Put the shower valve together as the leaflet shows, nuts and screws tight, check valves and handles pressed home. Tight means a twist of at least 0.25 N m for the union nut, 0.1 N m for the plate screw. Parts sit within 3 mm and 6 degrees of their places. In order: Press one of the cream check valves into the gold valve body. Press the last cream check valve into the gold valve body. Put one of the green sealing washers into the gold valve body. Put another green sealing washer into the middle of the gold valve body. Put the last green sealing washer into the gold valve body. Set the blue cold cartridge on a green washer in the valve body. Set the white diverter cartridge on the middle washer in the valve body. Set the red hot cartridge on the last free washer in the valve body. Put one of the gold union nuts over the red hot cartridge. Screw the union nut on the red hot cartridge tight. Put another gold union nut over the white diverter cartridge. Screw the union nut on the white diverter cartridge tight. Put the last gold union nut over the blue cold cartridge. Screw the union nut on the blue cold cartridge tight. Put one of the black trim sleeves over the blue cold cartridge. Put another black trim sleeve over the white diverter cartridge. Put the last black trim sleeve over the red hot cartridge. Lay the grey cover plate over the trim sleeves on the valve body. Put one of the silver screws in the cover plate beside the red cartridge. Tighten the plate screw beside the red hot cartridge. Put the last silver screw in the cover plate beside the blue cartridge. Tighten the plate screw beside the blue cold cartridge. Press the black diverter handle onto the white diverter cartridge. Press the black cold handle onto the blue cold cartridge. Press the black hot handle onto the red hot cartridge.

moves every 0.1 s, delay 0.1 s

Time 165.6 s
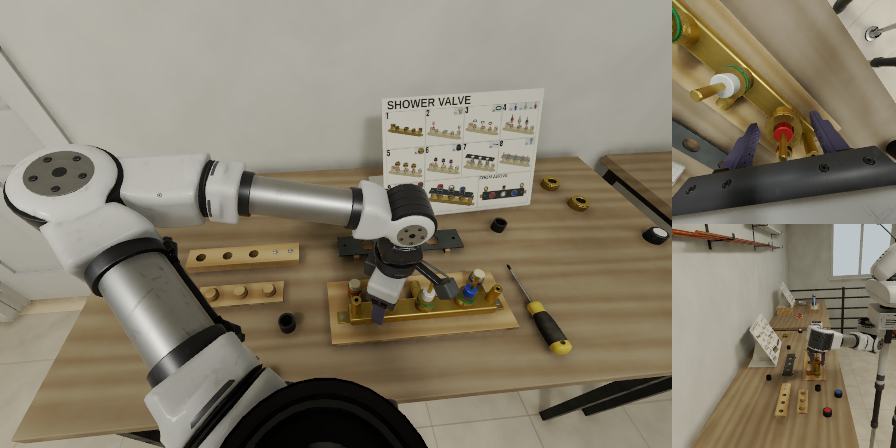C547 R525624316500600500460500408070e437549305 E494547

R500500500500467500500
R500500500500467500500
R500499500500467500500
R500499500500467500500
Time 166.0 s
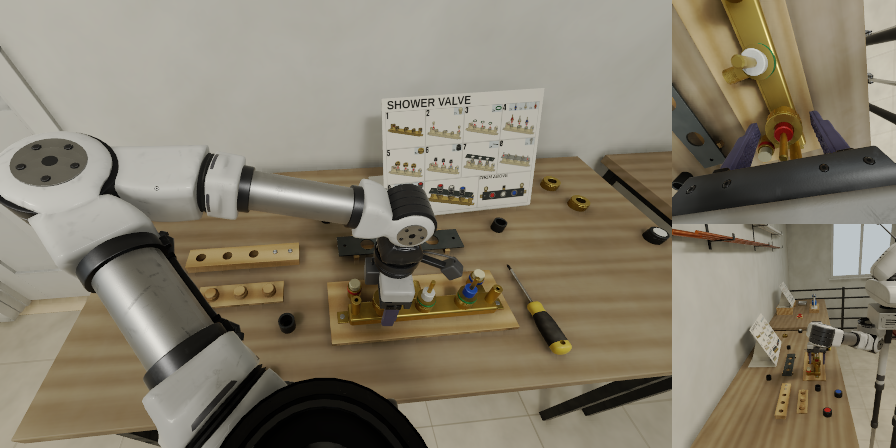C547 R525624316500600500505500400070e438545304 E494547

R500500500500467500500
R500501500500467500500
R500500500500474500500
R500500500500486500500
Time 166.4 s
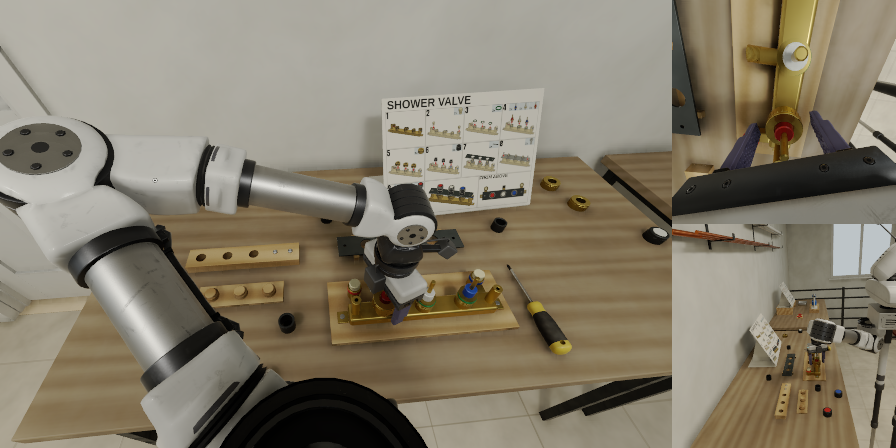C547 R525624316500600500549500413070e439540302 E494547

hold
R500500500
hold
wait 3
R500500499500500500496
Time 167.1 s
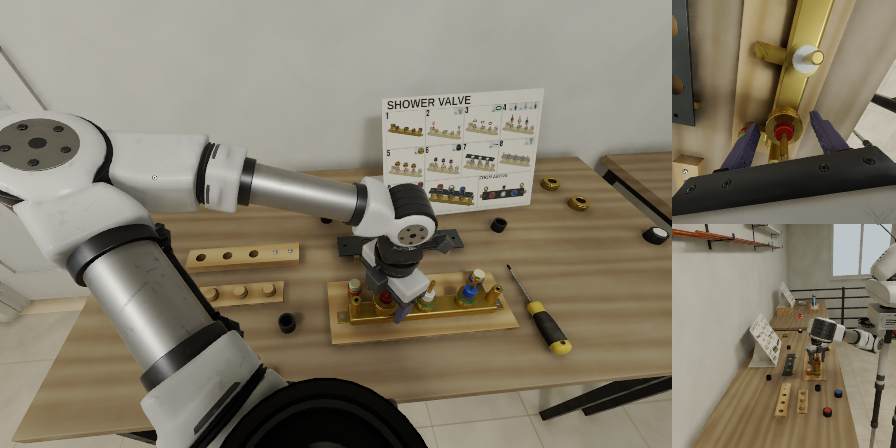C547 R525624316500600500555500416070e439539302 E494547

hold
R500500500
R500500501500500500506
R500500500500500500506
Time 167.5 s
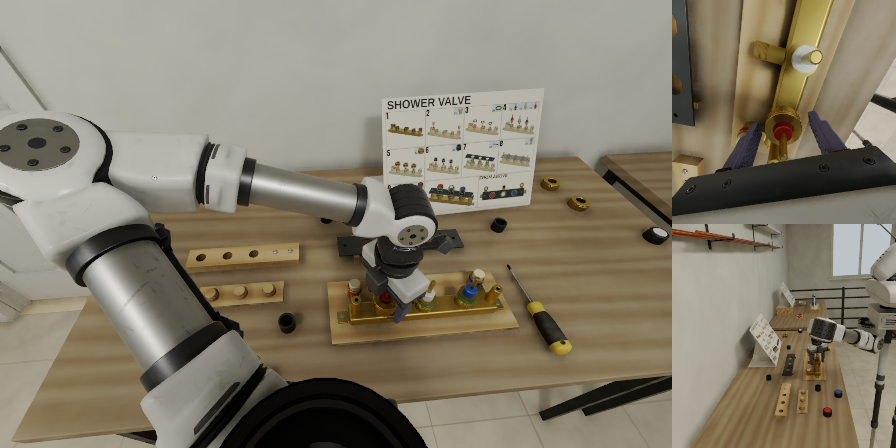C547 R525624316500600500555500416065e439539302 E494547

R500500500500500500506
R500500500500500500506
R500500500500500500506
R500500500500500500506
